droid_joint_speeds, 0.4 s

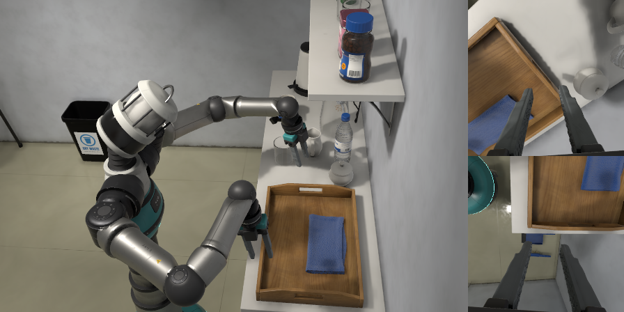R joints 92 42 -80 116 -94 96 -16, 393 -107 204, 17 0 -98, 98 -2 17, 39. L joints 72 56 -58 85 69 -96 -8, 495 342 175, 21 7 -97, 50 85 17, 36. Torso joints 230. Camera 507 -996 1285, -14 76 -63, 99 13 -7

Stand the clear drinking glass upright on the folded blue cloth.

[0.00, 0.00, 0.00, -0.01, 0.00, 0.00, 0.00, 0.51, -0.12, 0.23, 0.10, 0.07, 0.01, 0.01, 0.54, 0.56, 0.000]
